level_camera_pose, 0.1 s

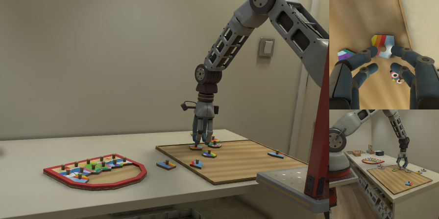R 179 433 1609, 0 100 0, -14 0 99, 23, tips 18 -18 147, 18 20 147, -18 20 146, -18 -20 146. Camera 478, 2 20 98, 100 -9 0
R545608652500600500486500599023t500500500i500500500m500500500r500500500

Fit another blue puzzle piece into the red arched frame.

R545611652500600500486500599014t500506500i500495500m500496500r500504500
